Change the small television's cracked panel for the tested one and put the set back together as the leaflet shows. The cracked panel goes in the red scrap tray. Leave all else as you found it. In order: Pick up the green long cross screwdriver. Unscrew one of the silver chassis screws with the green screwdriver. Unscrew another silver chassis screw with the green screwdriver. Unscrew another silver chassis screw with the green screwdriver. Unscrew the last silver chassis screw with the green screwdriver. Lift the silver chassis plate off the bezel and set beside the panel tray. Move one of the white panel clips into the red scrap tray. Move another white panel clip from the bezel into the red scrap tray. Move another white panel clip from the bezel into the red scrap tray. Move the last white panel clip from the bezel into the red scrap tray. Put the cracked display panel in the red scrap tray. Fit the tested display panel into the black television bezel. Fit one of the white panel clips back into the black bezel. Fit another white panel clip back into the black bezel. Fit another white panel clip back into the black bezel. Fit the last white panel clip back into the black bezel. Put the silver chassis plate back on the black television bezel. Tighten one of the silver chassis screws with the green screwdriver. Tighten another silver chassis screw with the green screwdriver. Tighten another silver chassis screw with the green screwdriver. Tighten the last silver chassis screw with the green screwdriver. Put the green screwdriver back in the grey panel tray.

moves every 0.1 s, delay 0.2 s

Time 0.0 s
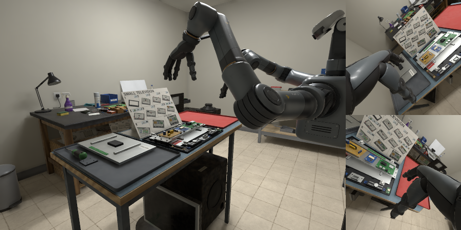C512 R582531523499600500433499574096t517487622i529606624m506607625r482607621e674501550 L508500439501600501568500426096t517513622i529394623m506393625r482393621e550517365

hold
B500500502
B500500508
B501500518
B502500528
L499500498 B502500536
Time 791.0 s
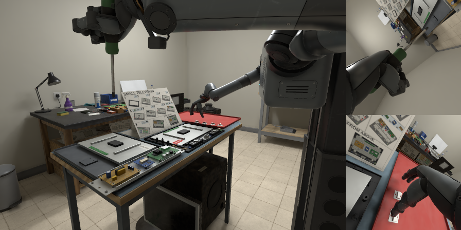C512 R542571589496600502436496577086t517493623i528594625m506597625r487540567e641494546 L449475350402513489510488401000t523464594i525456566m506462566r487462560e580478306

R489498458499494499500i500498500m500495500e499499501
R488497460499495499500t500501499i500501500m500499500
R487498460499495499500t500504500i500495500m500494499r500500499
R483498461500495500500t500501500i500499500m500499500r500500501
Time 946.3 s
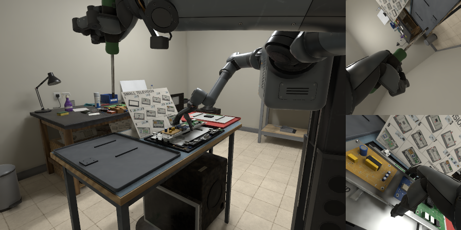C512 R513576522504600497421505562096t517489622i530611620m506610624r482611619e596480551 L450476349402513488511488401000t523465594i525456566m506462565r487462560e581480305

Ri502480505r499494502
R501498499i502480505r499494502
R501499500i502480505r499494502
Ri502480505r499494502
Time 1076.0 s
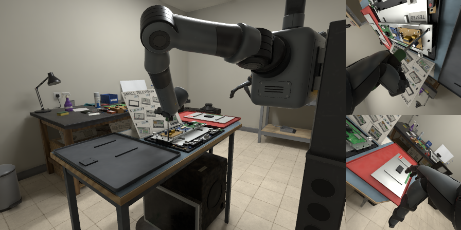C512 R624543594499600500417499556096t517474616i531621614m506622615r480622611e692459516 L476546489417525550445461426000t523465594i525456567m506460566r487463559e489469380

L502501504501511500500
L502501505500513500500
L503500506500513499500
L503500505500512499500e501504495
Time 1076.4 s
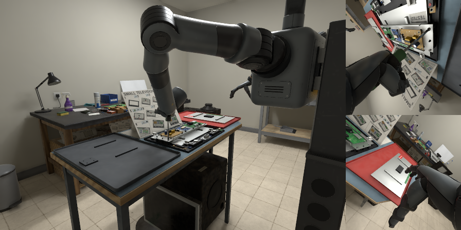C512 R624543594499600500417499556096t517474616i531621614m506622615r480622611e692459516 L477546490421524556439461431000t523465594i525456567m506460566r487463559e489470379

L503500504500512500500e501500498
L502501502500508500500
L499501500
hold
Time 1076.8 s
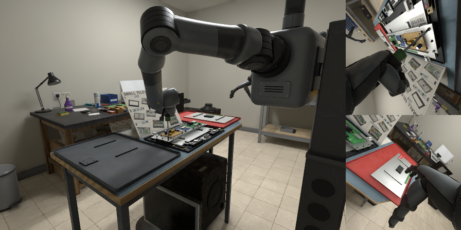C512 R624543594499600500417499556096t517474616i531621614m506622615r480622611e692459516 L479546493433525570427462444000t523465594i525456567m506460566r487463559e490471377

Lm500500498
Lm500500497r500499500
L502501501500504501500m500500496
L504501502501509501500m500500495
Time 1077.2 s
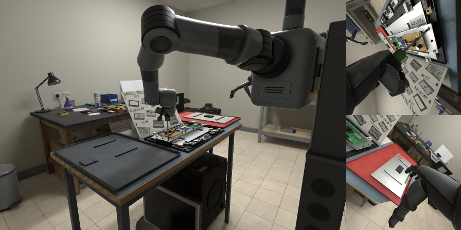C512 R624543594499600500417499556096t517474616i531621614m506622615r480622611e693459516 L479547493435525571425462445000t523465594i525456567m506460566r487463559e490471377

L504501503501511500500m500499494r500498500
L505502503500512500500m500499493
L505502503499513500500
L505502502499514500500
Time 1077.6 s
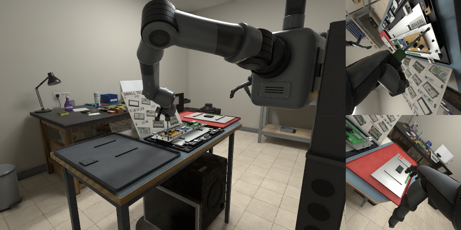C512 R624543594499600500417499556096t517474616i531621614m506622615r480622611e692459516 L481546494443524578420462453000t523465594i525456567m506460566r487463559e490465381

L505502501500511500500
hold
hold
hold
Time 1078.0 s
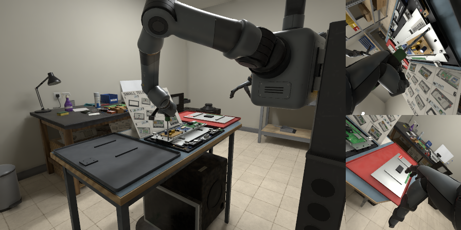C512 R624543594499600500417499556096t517474616i531621614m506622615r480622611e693459516 L484547496458525587413462469000t523465594i525456567m506460566r487463559e490458389

L503502501501506501500
L506502503501511501500
L506502502500513500500
L506502501500514500500
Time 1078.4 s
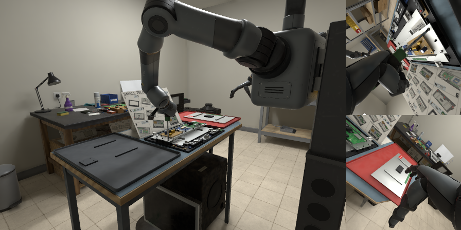C512 R624543594499600500417499556096t517474616i531621614m506622615r480622611e692459516 L484547496461525589412461472000t523465594i525456567m506460566r487463559e490457390

L506502500501514500500
L506502499501512500500
L504502499501508500500m500499499r500499500
Lm500498498r500499500
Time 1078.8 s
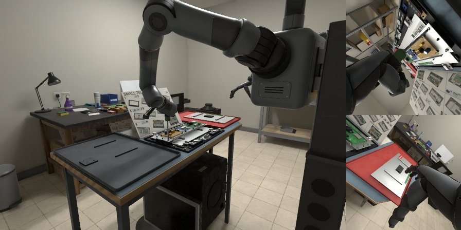C512 R624543594499600500417499556096t517474616i531621614m506622615r480622611e692459516 L487547497480525595408461491000t523465594i525456567m506460566r487462559e490455397

Lr500500499
Lm500497496
L501502499501501500500
L504502500501505500500r500499499
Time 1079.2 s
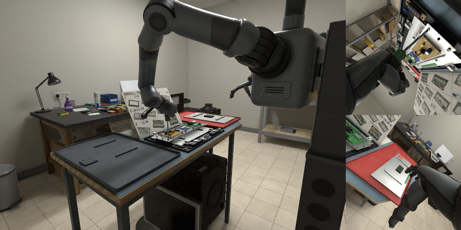C512 R624543594499600500417499556096t517474616i531621614m506622615r480622611e692459516 L489547497486526596408461497000t523465594i525456567m506460566r487463559e490454399

L506502501501510500500
L506502500501513500500
L507502499501514499500
L507501498501513499500
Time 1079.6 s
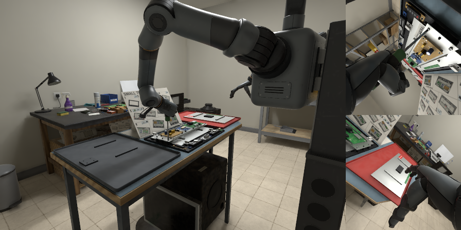C512 R624543594499600500417499556096t517474616i531621614m506622615r480622611e692459516 L491547497496526597408461506000t523465594i525456567m506460566r487463559e490454401

L506501498501512500500
L504501499501508500500
hold
hold
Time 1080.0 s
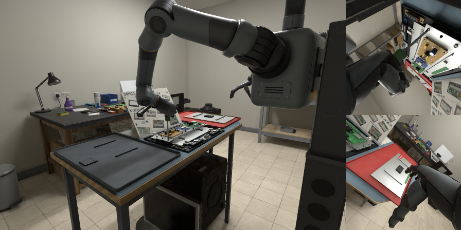C512 R624543594499600500417499556096t517474616i531621614m506622615r480622611e692459516 L494547497513526596411461523000t523465594i525456567m506460566r487463559e491455406

hold
L503502498501506499500
L506502498501511499500
L506502498501513499500
L506501497501513499500
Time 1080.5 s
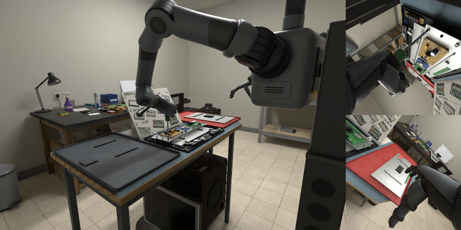C512 R624543594499600500417499556096t517474616i531621614m506622615r480622611e692459516 L494547497518526595412461527000t523465594i525456567m506460566r487463559e491455408

L506501497501513499500
L506501497501513499500
L504501497501508499500
hold
